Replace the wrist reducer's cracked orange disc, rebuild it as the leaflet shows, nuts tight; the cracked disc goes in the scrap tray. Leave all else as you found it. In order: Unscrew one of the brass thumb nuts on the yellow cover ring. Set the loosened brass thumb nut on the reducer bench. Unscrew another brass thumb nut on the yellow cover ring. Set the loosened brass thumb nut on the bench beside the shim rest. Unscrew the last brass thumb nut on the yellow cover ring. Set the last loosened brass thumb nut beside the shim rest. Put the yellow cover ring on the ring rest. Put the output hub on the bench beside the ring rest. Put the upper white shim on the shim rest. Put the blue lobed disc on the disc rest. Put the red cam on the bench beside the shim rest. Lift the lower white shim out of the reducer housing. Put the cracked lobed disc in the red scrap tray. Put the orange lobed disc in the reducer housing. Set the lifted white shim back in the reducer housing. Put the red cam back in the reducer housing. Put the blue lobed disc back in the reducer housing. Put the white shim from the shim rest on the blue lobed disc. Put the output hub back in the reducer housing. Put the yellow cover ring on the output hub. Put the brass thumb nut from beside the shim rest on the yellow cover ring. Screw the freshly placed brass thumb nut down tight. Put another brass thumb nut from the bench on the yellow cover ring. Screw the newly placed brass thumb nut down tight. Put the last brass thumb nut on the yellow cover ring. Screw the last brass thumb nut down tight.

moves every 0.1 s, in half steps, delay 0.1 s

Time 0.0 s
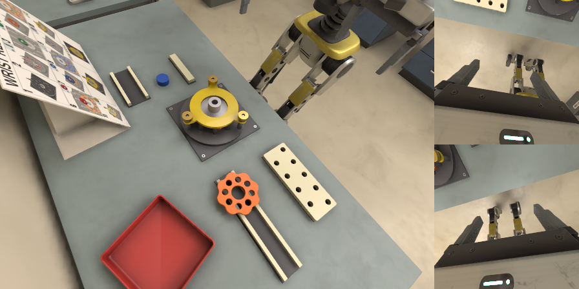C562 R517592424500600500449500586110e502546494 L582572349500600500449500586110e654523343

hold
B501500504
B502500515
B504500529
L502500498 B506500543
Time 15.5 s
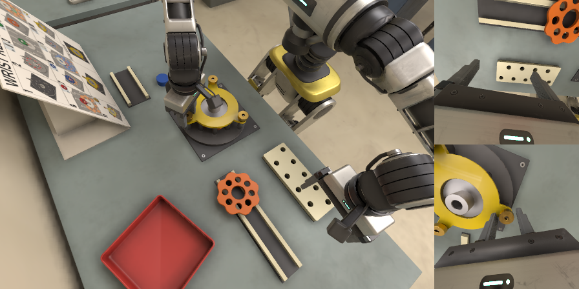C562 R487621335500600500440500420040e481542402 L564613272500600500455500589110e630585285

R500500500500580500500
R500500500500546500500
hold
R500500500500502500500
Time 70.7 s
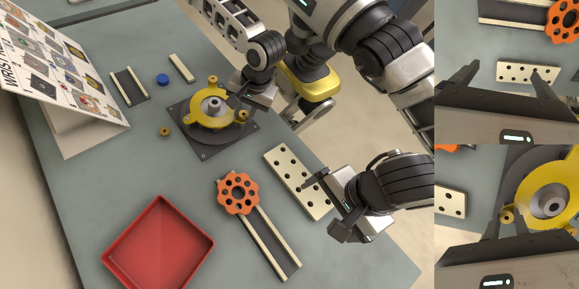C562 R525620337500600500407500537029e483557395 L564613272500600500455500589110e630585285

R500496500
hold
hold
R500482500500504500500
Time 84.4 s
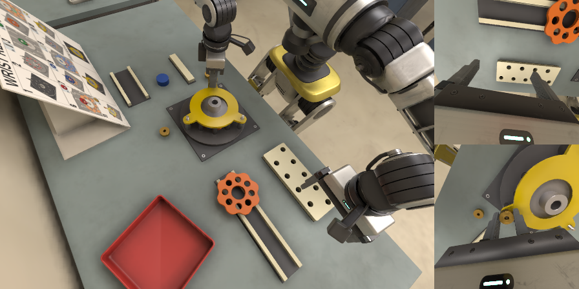C562 R504621370500600500520500402028e468547430 L564613272500600500455500589110e630585285

R500500500500390500500
R500500500500390500500e500504498
R500500500500392500500
R500500500500392500500
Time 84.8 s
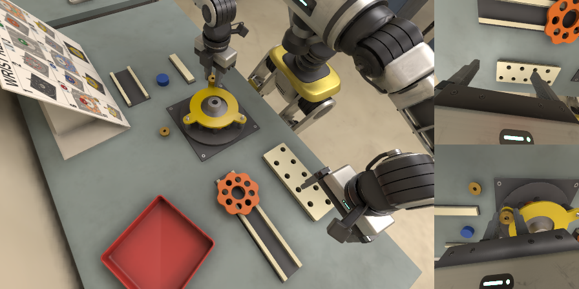C562 R504621370500600500586500449028e468549430 L564613272500600500455500589110e630585285

R500500500500390500500
R500500500500390500500
R500500500500392500500
R500500500500392500500e500502498
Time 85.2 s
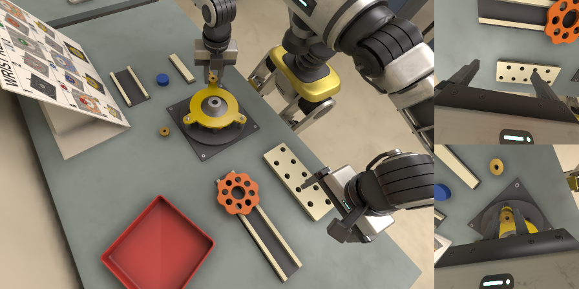C562 R504621370500600500595500530028e467552430 L564613272500600500455500589110e630585285

R500500500500390500500
R500500500500390500500
R500500500500392500500
R500500500500392500500
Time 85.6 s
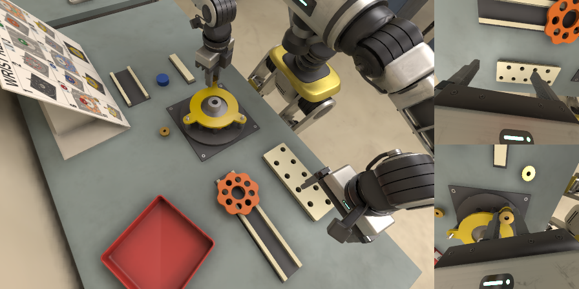C562 R504621370500600500542500591028e467553430 L564613272500600500455500589110e630585285

R500500500500390500500e500502500
R500500500500390500500
R500500500500392500500
R500500500500392500500
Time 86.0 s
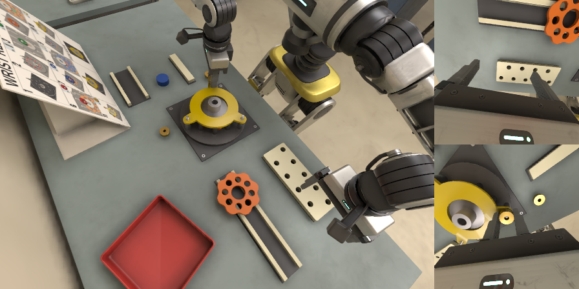C562 R504621370500600500461500592028e467554430 L564613272500600500455500589110e630585285

R500500500500390500500
R500500500500390500500e500500500
R500500500500392500500
R500500500500394500500
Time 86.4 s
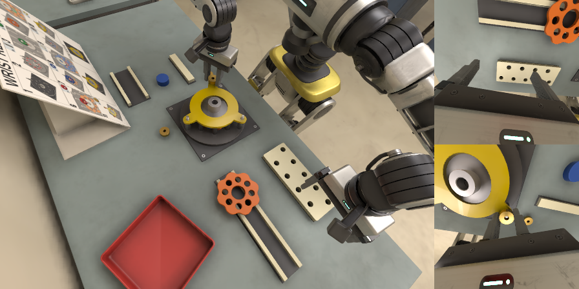C562 R504621369500600500406500533028e467555430 L564613272500600500455500589110e630585285

R500500500500404500500
R500500500500424500512
R500500500500486500500
R500500500500550500500
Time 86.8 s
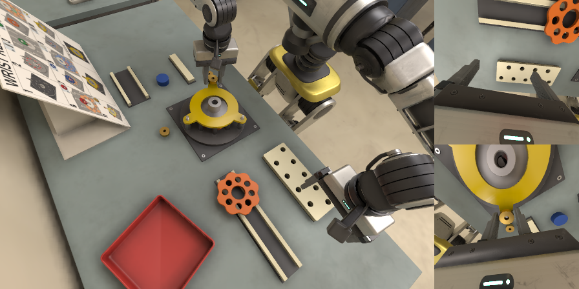C562 R504621369500600500404500472040e467557431 L564613272500600500455500589110e630585285

R500500500500588500500e503488497
R500500500500604500500
R500500500500608500500
R500500500500608500500
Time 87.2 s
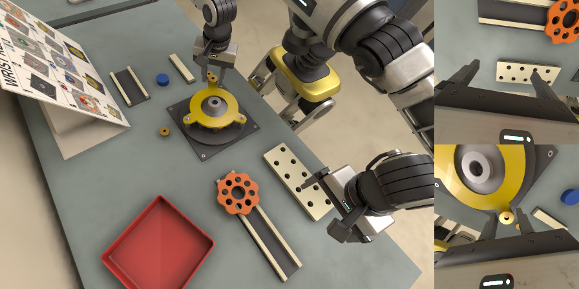C562 R504621369500600500408500539040e467555430 L564613272500600500455500589110e630585285

R500500500500610500500
R500500500500610500500
R500500500500608500500e500490502
R500500500500608500500
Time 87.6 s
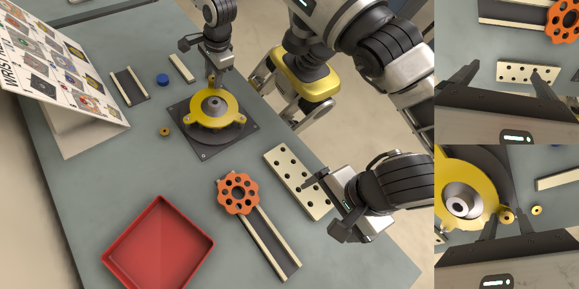C562 R504621369500600500467500594040e467554430 L564613272500600500455500589110e630585285

R500500500500608500500
R500500500500608500500
R500500500500610500500e502488500
R500500500500610500500
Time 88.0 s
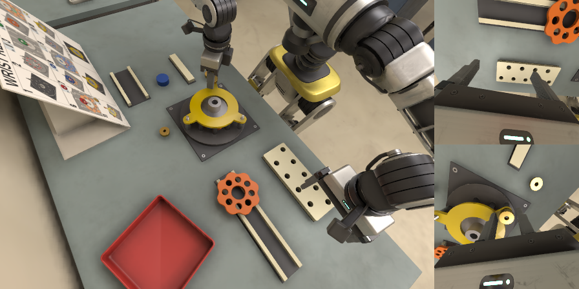C562 R504621370500600501548499588040e467552430 L564613272500600500455500589110e630585285

R500500500500608500500
R500500500500608500500
R500500500500610502500
R500500500500610502500
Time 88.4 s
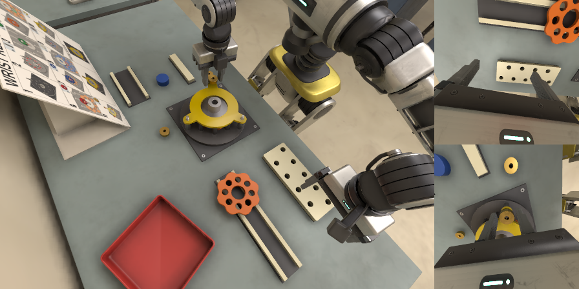C562 R504621370500600501597499524040e467551430 L564613272500600500455500589110e630585285

R500500500500608500500e502486500
R500500500500608500500
R500500500500608500500
R500500500500608500500
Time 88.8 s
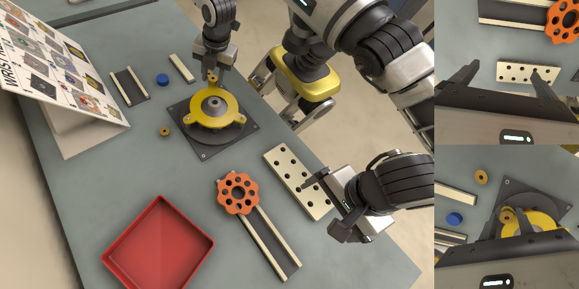C562 R504621370500600500583500444040e468549430 L564613272500600500455500589110e630585285

R500498500500610500500
R500500500500610500500e504484499
R500500500500608500500
R500500500500606500500
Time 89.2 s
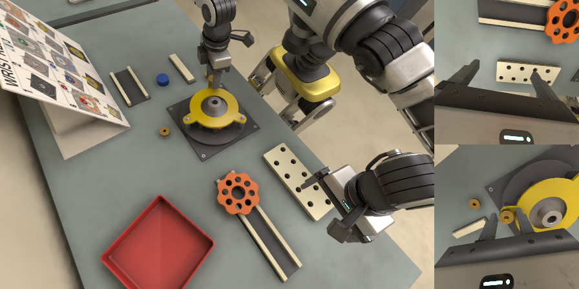C562 R504621370500600500514500401040e469546429 L564613272500600500455500589110e630585285

R500500500500596500500
R500500500500580500500
R500500500500546500500
R500500500500516500500
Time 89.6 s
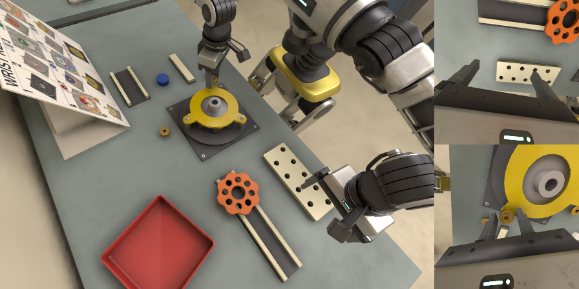C562 R504621369500600500450500413040e469545429 L564613272500600500455500589110e630585285

hold
hold
R500500500500466500460
R500500500500430500500
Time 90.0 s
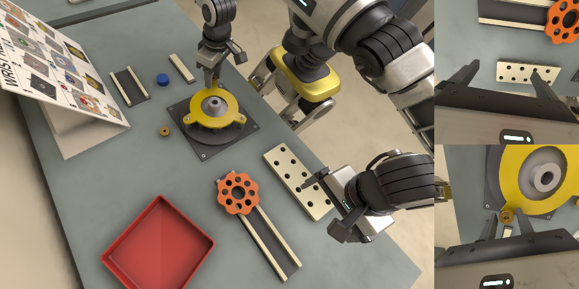C562 R504621369500600500451500413040e469545429 L564613272500600500455500589110e630585285

R500500500500408500500
R500500500500396500500e498506502
R500500500500392500500
R500500500500392500500
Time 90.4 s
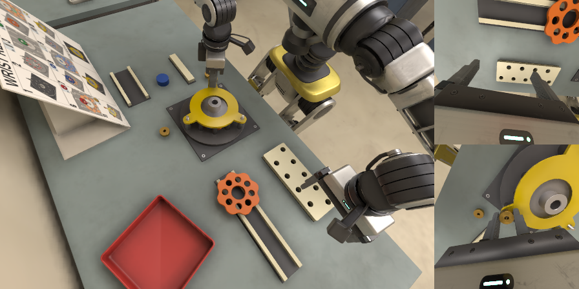C562 R504621370500600500521500402029e468547430 L564613272500600500455500589110e630585285

R500500500500392500500
R500500500500390500500
R500500500500390500500e500504498
R500500500500390500500
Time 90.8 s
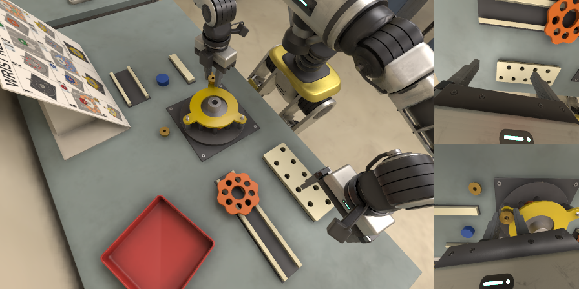C562 R504621370500600500586500449029e468549430 L564613272500600500455500589110e630585285

R500500500500392500500
R500500500500392500500
R500500500500390500500
R500500500500390500500
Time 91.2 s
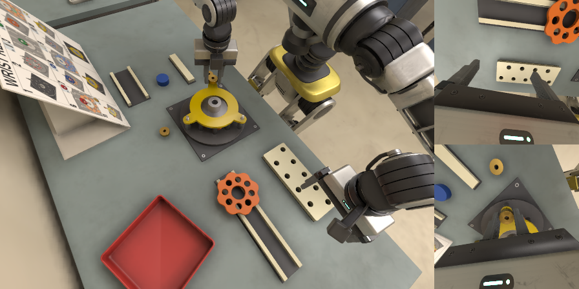C562 R504621370500600500595500530029e467552430 L564613272500600500455500589110e630585285

R500500500500392500500e500502498
R500500500500392500500
R500500500500390500500
R500500500500390500500
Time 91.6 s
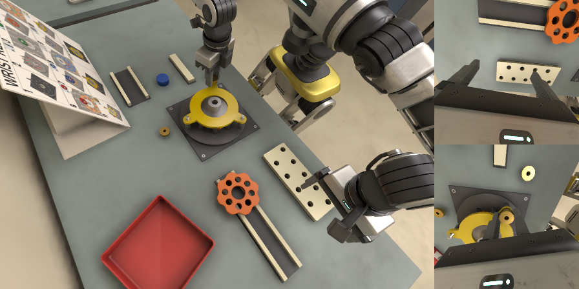C562 R504621370500600500542500591029e467553430 L564613272500600500455500589110e630585285

R500500500500392500500
R500500500500392500500e500502500
R500500500500390500500
R500500500500390500500
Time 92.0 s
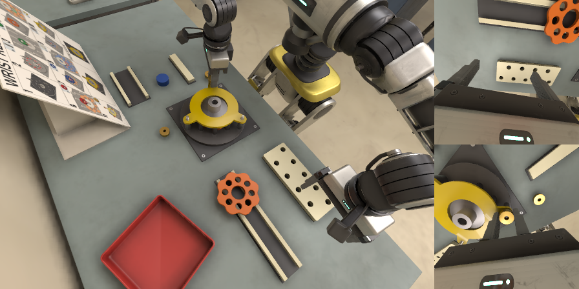C562 R504621370500600500461500592029e467554430 L564613272500600500455500589110e630585285

R500500500500392500500
R500500500500392500500
R500500500500390500500e500500500
R500500500500392500500
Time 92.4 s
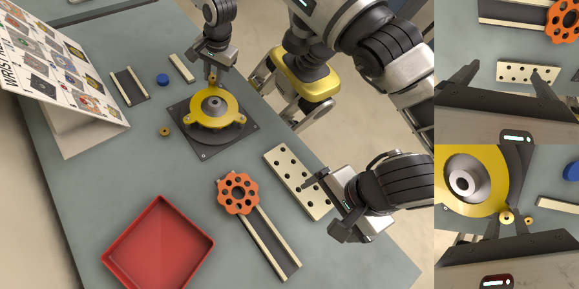C562 R504621370500600500406500533029e467556431 L564613272500600500455500589110e630585285

R500500500500404500500
R500500500500426500511
R500500500500486500500
R500500500500550500500
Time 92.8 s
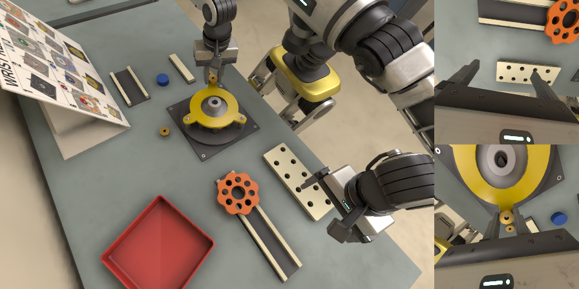C562 R504621370500600500404500473040e466557431 L564613272500600500455500589110e630585285

R500500500500588500500
R500500500500604500500e503488497
R500500500500608500500
R500500500500608500500
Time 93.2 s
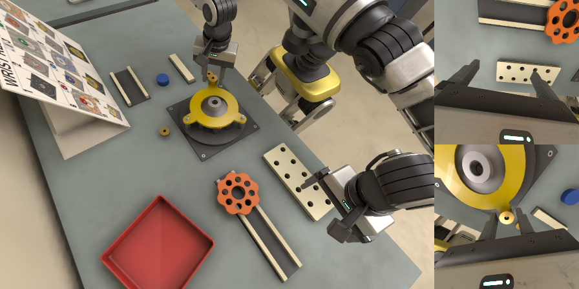C562 R504621370500600500408500539040e467555430 L564613272500600500455500589110e630585285

R500500500500610500500
R500500500500610500500
R500500500500608500500e502488498
R500500500500608500500
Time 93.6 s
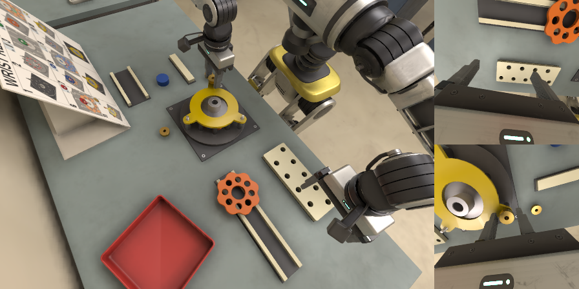C562 R504621370500600500467500594040e467554430 L564613272500600500455500589110e630585285

R500500500500608500500
R500500500498610500500
R500500500498610500500
R500500500500608500500
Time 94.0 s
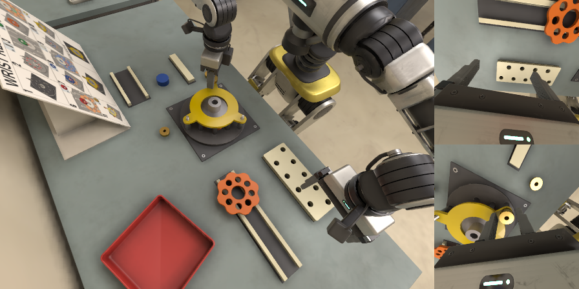C562 R504621370500600500548500588040e467553430 L564613272500600500455500589110e630585285

R500500500500608500500e503488497
R500500500500608500500
R500500500500608500500
R500500500500610500500
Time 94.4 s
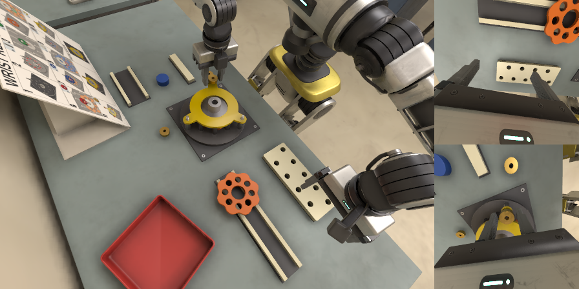C562 R504621370500600500597500524040e467551430 L564613272500600500455500589110e630585285

R500500500500610500500e502488500
R500500500500608500500
R500500500500608500500
R500500500500610500500
